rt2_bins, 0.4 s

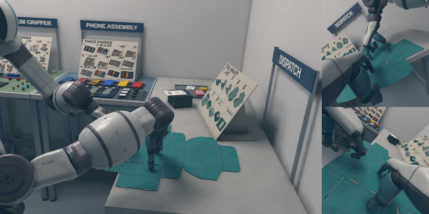R 713 -28 871, -1 -4 -100, 16 99 -4, 64, tips 23 8 155, 22 130 152, 9 54 81. L 561 39 881, 14 0 -99, -99 0 -14, 25, tips 24 -26 133, 25 -90 135, 8 -54 93. Base. Camera 705 -994 1447, 2 93 -36, 100 -1 4

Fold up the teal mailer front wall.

0 141 113 128 128 128 131 140 128 129 128 128 127 128 128 128 130 143 142 132 127 128 112 200 128 128 128 128 128 128 128 128 128 128 128 128
